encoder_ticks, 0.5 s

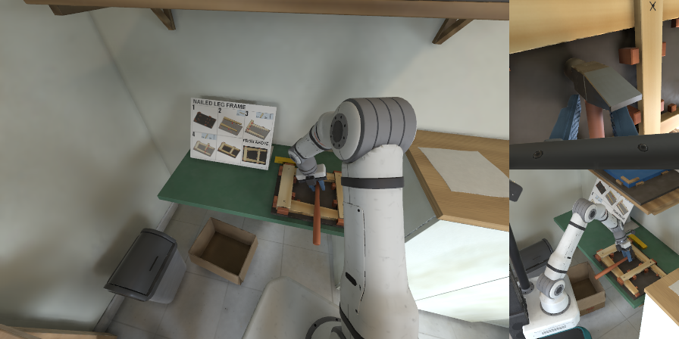R joints -32 39 103 -39 50 47, 554 187 867, 19 -45 -87, 20 -85 48, 31. Torso joints 477. Base. Head 29 47. Camera -7 189 1508, 60 33 -73, 49 -87 0
1679,2495,3224,1606,2619,2577,31,477,0,0,2048,2378,2583

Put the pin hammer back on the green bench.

1608,2571,3185,1444,2800,2751,31,477,0,0,2048,2380,2583
